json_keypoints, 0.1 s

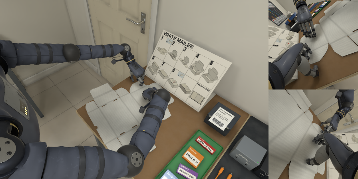R 639 -54 820, 27 2 -96, 0 100 2, 71, tips 14 3 124, 20 88 125, 4 89 126, -12 90 122, -28 91 108. L 666 121 807, 1 -13 -99, -16 98 -13, 30, tips 16 -15 111, 16 -77 110, 6 -43 74, -10 -40 66, -21 -39 59. Base. Camera 244 -478 1569, 37 55 -75, 83 -55 1
{"right": {"points": [606.9, -56.5, 935.1, 639.2, -99.4, 818.5, 639.4, -8.2, 820.7], "thumb": [13.8, 2.6, 124.1], "index": [19.9, 88.4, 125.3], "middle": [4.1, 89.4, 125.5], "ring": [-12.4, 90.1, 121.6], "little": [-28.0, 91.2, 108.0]}, "left": {"points": [664.8, 136.3, 925.8, 661.9, 145.9, 803.6, 670.2, 96.6, 809.9], "thumb": [16.2, -15.0, 111.0], "index": [16.1, -77.5, 109.8], "middle": [6.1, -43.5, 73.7], "ring": [-9.7, -40.3, 65.8], "little": [-20.7, -39.0, 59.5]}, "base": [0.0, 0.0, 0.000]}

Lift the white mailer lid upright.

{"right": {"points": [609.2, -58.4, 921.3, 640.4, -100.2, 804.4, 640.3, -11.1, 806.5], "thumb": [15.8, 5.6, 125.1], "index": [20.9, 89.2, 125.5], "middle": [4.1, 89.4, 125.6], "ring": [-12.4, 90.3, 121.6], "little": [-28.0, 91.3, 107.9]}, "left": {"points": [667.8, 134.4, 916.7, 666.1, 134.1, 795.8, 671.0, 105.2, 799.4], "thumb": [16.2, -32.0, 107.0], "index": [18.1, -61.5, 104.7], "middle": [6.1, -43.5, 70.7], "ring": [-9.7, -40.3, 62.8], "little": [-21.2, -39.0, 57.3]}, "base": [0.1, 0.0, 0.000]}
